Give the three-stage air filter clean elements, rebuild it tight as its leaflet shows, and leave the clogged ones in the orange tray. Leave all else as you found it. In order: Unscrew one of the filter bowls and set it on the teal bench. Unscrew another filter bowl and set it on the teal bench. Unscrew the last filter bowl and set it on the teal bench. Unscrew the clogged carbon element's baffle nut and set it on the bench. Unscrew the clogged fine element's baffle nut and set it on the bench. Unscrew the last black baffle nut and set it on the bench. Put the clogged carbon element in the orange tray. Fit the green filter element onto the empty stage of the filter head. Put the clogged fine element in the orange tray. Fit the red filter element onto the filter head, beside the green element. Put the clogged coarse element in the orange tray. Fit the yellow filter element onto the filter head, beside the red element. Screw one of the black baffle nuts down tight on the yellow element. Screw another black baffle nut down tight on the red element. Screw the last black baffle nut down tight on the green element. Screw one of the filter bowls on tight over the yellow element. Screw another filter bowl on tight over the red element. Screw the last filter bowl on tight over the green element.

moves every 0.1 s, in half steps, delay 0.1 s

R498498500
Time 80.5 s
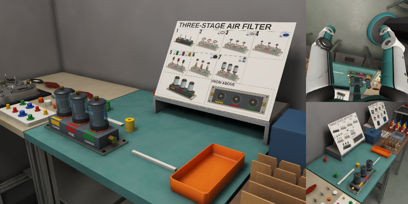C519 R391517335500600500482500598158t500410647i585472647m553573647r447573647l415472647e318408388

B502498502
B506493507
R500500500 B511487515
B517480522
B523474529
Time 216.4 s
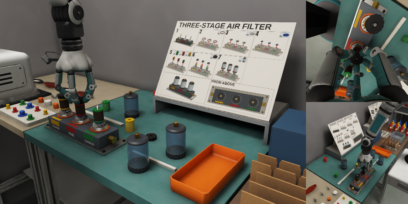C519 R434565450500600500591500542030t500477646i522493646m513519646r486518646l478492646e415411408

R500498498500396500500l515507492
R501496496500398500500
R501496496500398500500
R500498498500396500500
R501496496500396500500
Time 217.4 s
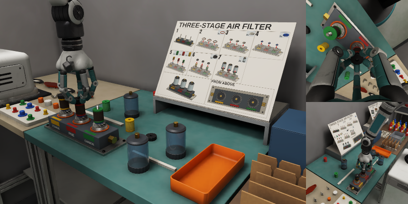C519 R434565450500600500426500567030t500477646i522493646m513519646r486518646l478493646e415411408

R500496498500396500500i483503491r513486490
R501494496502396500500
R501494496502396500500
R501494496500396500500
R501492496500396500500
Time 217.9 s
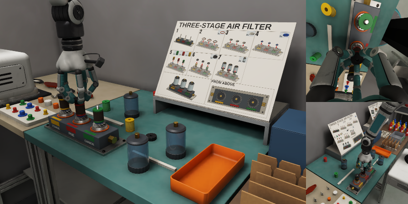C519 R434564450500600500403500476030t500477646i522493646m513519646r486519646l478493646e415411408

R500494498500402500500
R500498498500436500500
hold
hold
hold
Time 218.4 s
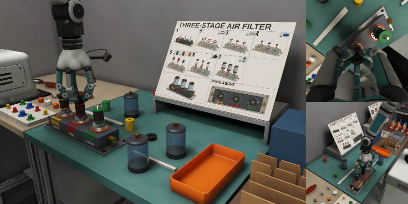C519 R434564450500600500432500427030t500477646i522493646m513519646r486519646l478493646e414411408

R501488496
R503478497500504500500
R511474498500528500500
R524478502500556500500
R546490507500582500500
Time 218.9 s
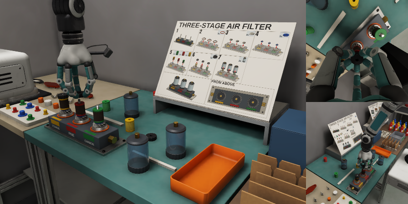C519 R436560450500600500422500438030t500477646i522493646m513519646r486519646l478493646e413409404

R563502513500600500500
R578516517500608500500
R586524517500610498500i484506492m491487492r510486492
R589530515500610498500
R589532515500608500500
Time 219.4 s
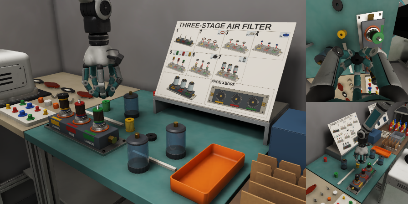C519 R456563455500600500404500529029t500477646i521492646m514518645r488518646l479494646e422413409

R587536515500608500500
R585538516500610498500i484507491m490487492r509486491l515504492
R581542515500610498500
R577548514500608498500
R571558513500608498500
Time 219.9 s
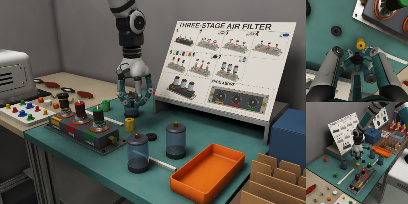C519 R479574460499600500477500597029t500477646i522493646m514518646r488518646l479493646e439425418

R561564511500606498500
R542562506500592498500
R522554501500570498500
R506540499500540498500
R500526498
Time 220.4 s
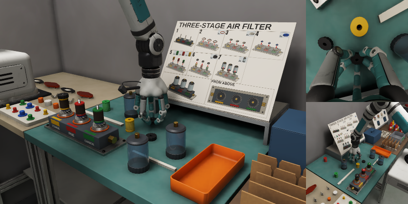C519 R491591462500600499556501583029t500477646i522493646m514518646r487518646l479493646e451441425

hold
R500502500
Rt500512494m490487492r509486492l515503492
R499498498
Rt500509496i488505494m492490494r507489494l512503494
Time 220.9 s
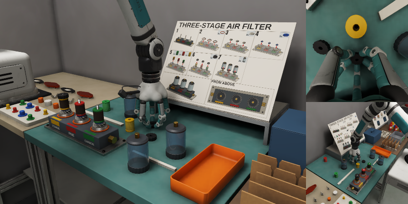C519 R491594463500600500558500582029t500478646i521493646m513518646r487518646l479493646e453444426

R500498498502502500500t500503498i496502498m498496498r503496498l504501498
R500498498502504500500t500499500i500499500m501500500r501500500l500501500
R499498498500506500500i501500500m501500500r500501500l499500500
R499498498500506500500m500501500
Rt500499500i501500500m500501500r499501500l499500500
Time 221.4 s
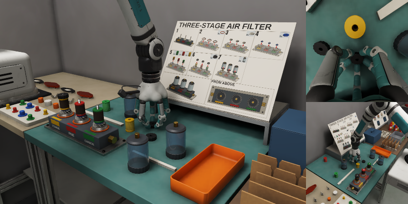C519 R491593463500600500560500580032t500476646i523492646m515519646r487519647l477493646e453443426

R500498498t500497500i502499500m501502500r498502500l497499500
Rt500497499i503499499m502502499r498503499
Rt500498500
R500496498i502500500m501501500r498502500
R499484498t500496501i504499501m503504501r497504501l495498500
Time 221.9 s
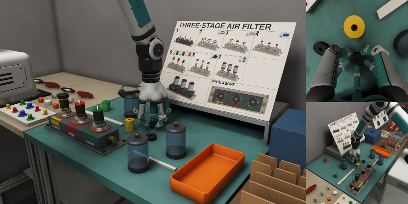C519 R491593463500600500561500579038t500473646i526491646m516521645r485522646l474492646e453443426

R496464499500504500500t500492500i507498501m504507501r495506501l492497500
R488432499500526500500t500491501i508497501m505508501r495507501l492497501
R476406498500550500500t500494500i506498500r496505500
R451402498500570500500l497499500
R430414500500582502500
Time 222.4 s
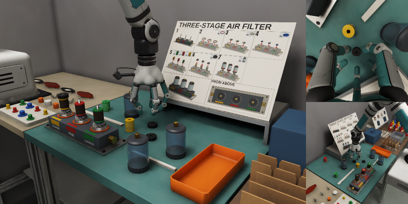C519 R487577463501600500580499560057t500463647i534489647m521529647r479529647l466489647e446433422

R415432502500586502500
R407450502500584502500
R403462501500582502500
R403470501500580502500
R401476501500578500500
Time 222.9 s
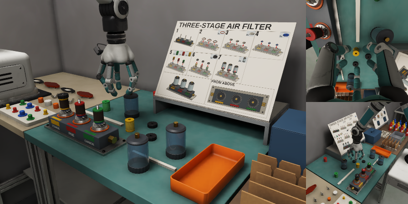C519 R463562463500600500599500485058t500463646i535488646m522530647r478530647l465489646e428418414

R402480499500578500500
R403484499501576502500
R405486500501576502500
R407490500500576502500
R409492501501576502500
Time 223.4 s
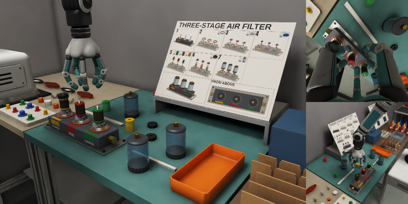C519 R436557464501600500564499423058t500463646i535488646m522530647r478530647l465489646e414411410

R416498500502574500500
R433508498500568500500
R453514499500554502500
R476508498501530502500
hold
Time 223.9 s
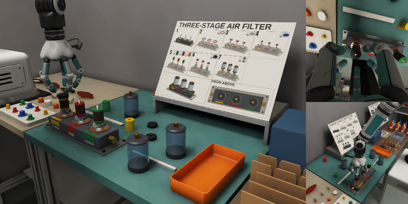C519 R417559464501600500510500400058t500463646i535488646m522530647r478530647l465488646e406410410

hold
hold
R500512498t500502500i498501500m498498500r501498500l502501500
R500526498t500506500i495502500m496495500r503495500l505502500
R500528498t500509500i492503500m494492500r505493500l508503500
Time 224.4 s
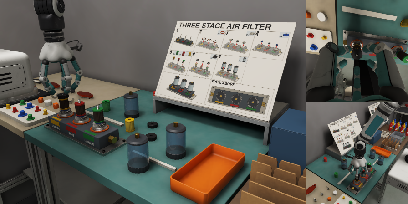C519 R417561464500600500508500400056t500464646i534489646m521529647r479529647l466489646e406411411

R500524498t500510500i490503500m494491500r506491500l510503500
R500514498t500511500i489504500m493491500r507491500l511503500
R501506496t500502499i498501499m498497499r502498499l502501499
Rt500506497i492503496m494492495r505493496l508503496
Rt500510495i487504493m491487492r509488493l513504493
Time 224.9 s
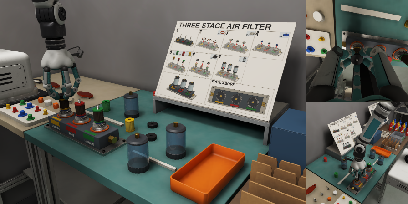C519 R417566464500600500508500400033t500475646i524493646m514520647r485520646l476492646e407413416

R500498498t500513494i483505492m490485491r510486492l517506492
hold
Rm491487492
Ri485504492l515505492
hold
R500496498
hold
R500496498500500500500
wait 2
R500496498500478500500
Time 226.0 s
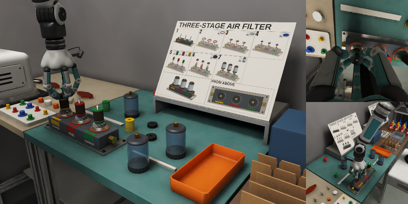C519 R417566464500600500508500400029t500477645i521493645m513518646r486518645l478493645e407413416

R500496498500452500500
R500496498500426500500
R500496498500408500500
R500496498500400500500
R500496498500396500500
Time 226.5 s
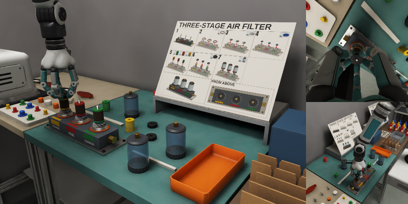C519 R417566464500600500564500423029t500477645i521493645m513518646r486518645l478493645e407413416

R500496498500396500500
R500496498500396500500
R500496498500396500500
R500496498500398500500
R501496496500398500500
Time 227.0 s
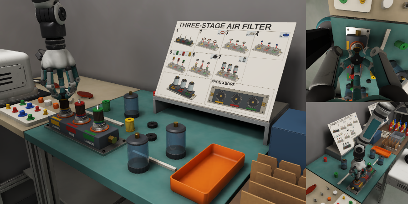C519 R417566464500600500599500511029t500477645i521493645m513518645r486518645l478493645e407413416

R501496496500396500500
R501496496500396500500
R501496496500398500500
R500496498500398500500i484504492m491487493l516504492
R500496498500396500500
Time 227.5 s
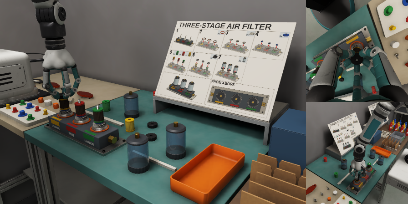C519 R417566464500600500546500589029t500477645i521493645m513518646r487518645l478493645e407413416

R500496498500396500500
R501496496500396500500
R501496496500396500500
R500496498500398500500
R500496498500398500500
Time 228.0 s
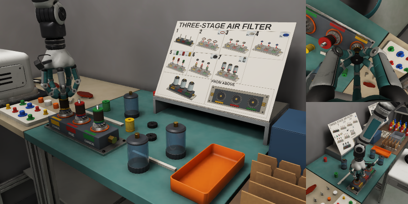C519 R417565464500600500451500587029t500477645i521493645m513518646r487518645l478493645e407413416

R500496498500396500500
R500496498500396500500
R500496498500398500500
R500496498502398500500
R500496498502396500500
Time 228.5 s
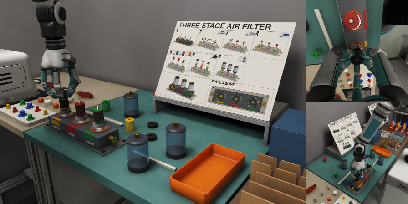C519 R417565464500600499400500509029t500477645i521493645m513518646r487518645l478493645e407413416

R500496498500396498500i483504491m491487492r508488493l515504492
R500496498500396498500
R500496498500398500500
R500496498500404500500
R500496498502440500500
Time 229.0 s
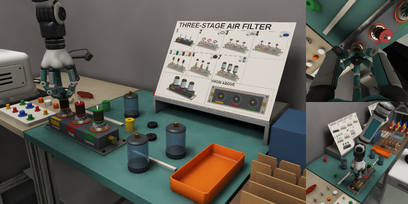C519 R417565464500600499437500422029t500477645i521493645m513518646r487518645l478493645e407413416

R500496498502480500500
hold
R500496498500500500500
Rt500509496i487503493m493490494r506490495l512503494
R500496498500502500500t500503499i495501498m498496498r502497498l504501498
R500496498500506500500t500499500i501500500m500501500r500501500l499500500
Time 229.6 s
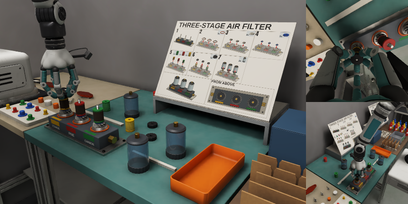C519 R417565464500600500452500412030t500477646i521493645m513518646r486518646l478493645e407413416

R500496498500506500500
R500496498500506500500t500499500m500501500r499500500
R500498498502506500500i500500499l499499500
R500498498502514500500t500498500i502499500m501501500r498501500l498499500
R501498496500548500500m501501499r499501499
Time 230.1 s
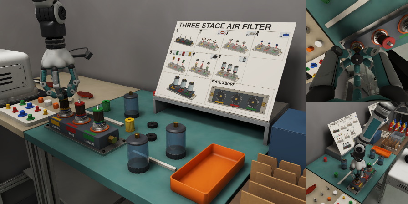C519 R417565464500600500446500416034t500475646i524493645m515520647r485520646l476492646e407413416

R501498496500582500500
R499500496500598500500
R499498498500602500500
R500498498500602500500t500499500i501500500m501502501r499501501
R500498498500602500500i502500500l499500500
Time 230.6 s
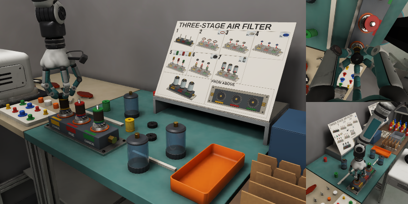C519 R417565464500600500402500481037t500473646i525492646m516521646r485521645l475492646e407413416

R501500496500602500500t500498501i502499501r499502501l498499501
R501498496500602500500
R501498496500602500500
R500498498502602500500l499500500
R500498498502602500500
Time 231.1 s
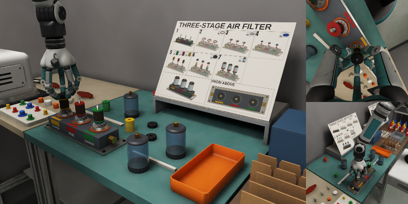C519 R417565464500600500429500570041t500471647i527491647m517523647r484523646l473491647e407413416

R500498498500602500500
R501498496500600500500
R499498498500600500500
R500498498500602500500
R500500498500602500500
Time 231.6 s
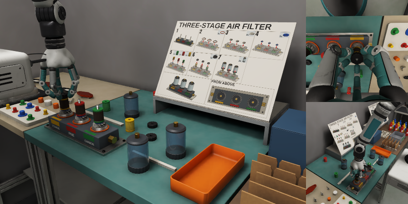C519 R417565464500600500517500598041t500471647i527491647m517523647r484523646l472491647e407413416

R501498496502602500500
R501498496502602500500
R501498496500602500500
R500498498500602500500
R500498498502602500500
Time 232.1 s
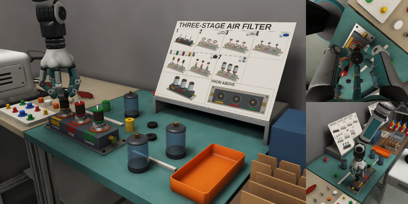C519 R417565464500600500591500541041t500471647i527491647m517523647r484523646l472491647e407413416

R500498498502602500500
R499498496500602500500
R499498498500598500500
R500498498500566500500
R500498498500526500500
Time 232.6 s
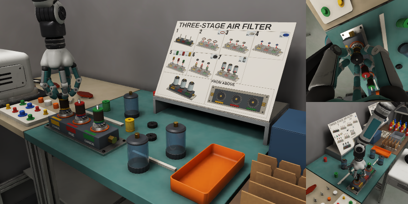C519 R417565464500600500588500452041t500471647i527491647m517523647r484523646l472491647e407413416

hold
hold
R501500496500496500500t500502500i499501500m499499500l501500500
R501500496500492500500t500505500i496502500m497496500r502497500l504501500
R500498498502490500500t500506500i495502500l505502500
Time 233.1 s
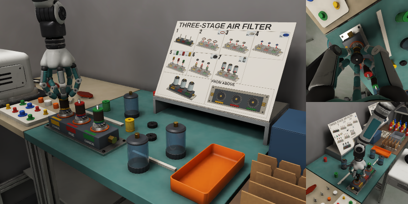C519 R417565464500600499586500449040t500472647i527491647m516522647r484523646l473491647e407413416

R500498498502488500500t500506500i495502500m497495500r502496500l505502500
R501498496500478500500t500501500i495502500m497496500r502496500l505502500
R501498496500462500500t500500499m499499499r503496500l500500499
R501498496500434500500t500507497i493502497m496494497r504496498l507502497
R500498498500410500500t500512495i487503493m493489493r507492494l512505493
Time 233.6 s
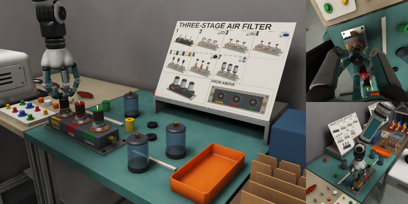C519 R417565464500600500596500472032t500475647i523494648m513519647r485519647l476492647e407413416

R499498498500400500500t500513495i485503492m492487493r508491493l514505493
R501498496500398500500t500513494i483503491m491486491r510489492l516506492
R501498496500396500500t500514493i482503490m490484490r511487491l517506491
R501496496500396500500
R500496498500396500500l517505491
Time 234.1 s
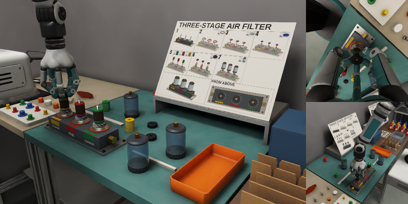C519 R417565464500600500578500563029t500478647i521494646m513518646r486519646l478493646e407413416

R500496498500396500500
R502496499500396500500
R502496499500396498500
R500496498502398499500
R500496498502398500500
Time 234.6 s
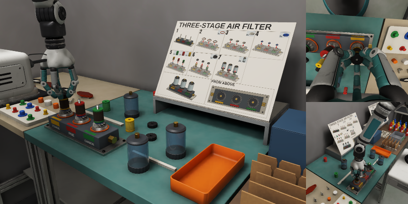C519 R417565464500600500491500600029t500478647i521494646m513518646r486518646l478493646e407413416

R502496499500396500500
R500496498500396500500
R500496498500396500500
R500496498500396500500
R500496498502396500500
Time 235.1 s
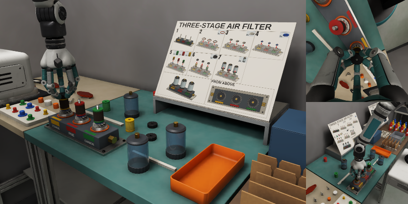C519 R417565464500600499412500548029t500478647i521494646m513518646r486518646l478493646e407413416

R500496498502398500500i481502490m491484490l516505492
R500496498500398498500
R500496498500396500500
R500496498500396500500
R500496498502396500500
